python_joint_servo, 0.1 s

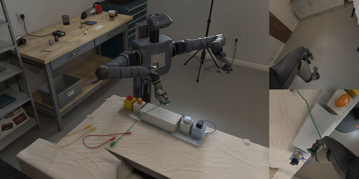R joints 105 57 -100 136 -111 67 59, 487 -143 168, 85 41 -34, -31 -14 -94, 6, tips 15 46 123, 23 67 125, 6 67 125, -10 43 56, -22 42 51. L joints 112 71 -92 124 76 -112 120, 445 358 218, 9 -16 -98, -32 -94 12, 16, tips 17 -25 107, 17 -69 108, 6 -43 74, -10 -40 66, -21 -39 59. Torso joints 545. Base. Camera 1505 -896 1081, -75 37 -55, 45 89 0
right.servo_j([1.824, 0.996, -1.745, 2.365, -1.936, 1.163, 1.030])
right.gripper.move(0.006)
right.move_thumb(0.015, 0.046, 0.123)
right.move_index(0.023, 0.067, 0.125)
right.move_middle(0.006, 0.067, 0.125)
right.move_ring(-0.010, 0.043, 0.056)
right.move_little(-0.022, 0.042, 0.051)
left.servo_j([1.957, 1.241, -1.606, 2.160, 1.331, -1.947, 2.089])
left.gripper.move(0.016)
left.move_thumb(0.017, -0.025, 0.107)
left.move_index(0.017, -0.069, 0.108)
left.move_middle(0.006, -0.043, 0.074)
left.move_ring(-0.010, -0.040, 0.066)
left.move_little(-0.021, -0.039, 0.059)
torso.move(0.545)
base.move(0.000, 0.000, 0.000)

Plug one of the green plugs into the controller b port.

right.servo_j([1.821, 0.932, -1.769, 2.407, -2.049, 1.170, 1.210])
right.gripper.move(0.000)
right.move_thumb(0.020, 0.077, 0.105)
right.move_index(0.022, 0.049, 0.119)
right.move_middle(0.006, 0.051, 0.119)
right.move_ring(-0.010, 0.043, 0.055)
right.move_little(-0.021, 0.041, 0.051)
left.servo_j([1.958, 1.240, -1.605, 2.159, 1.332, -1.948, 2.088])
left.move_index(0.017, -0.070, 0.108)
left.move_middle(0.006, -0.044, 0.074)
